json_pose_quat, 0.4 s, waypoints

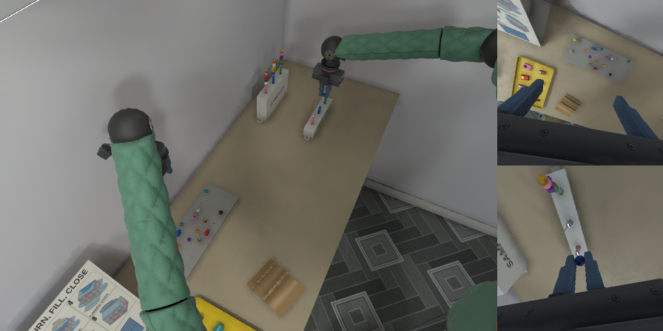R 585 -889 193, 0 0 -100, -98 20 0, 15. L 888 -150 422, 0 0 -100, 0 -100 0, 110. Base. Camera 501 206 1123, 22 -56 -80, -94 -33 -2
{"right": {"position": [0.585, -0.889, 0.193], "rotation": [0.001, -0.631, 0.776, -0.001], "gripper": 0.015}, "left": {"position": [0.888, -0.150, 0.422], "rotation": [0.001, -1.000, 0.000, 0.000], "gripper": 0.110}, "base": [0.000, 0.000, 0.000]}

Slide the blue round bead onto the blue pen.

{"right": {"position": [0.595, -0.925, 0.192], "rotation": [-0.002, -0.650, 0.760, 0.000], "gripper": 0.012}, "left": {"position": [0.889, -0.150, 0.421], "rotation": [0.001, -1.000, 0.000, 0.001]}}
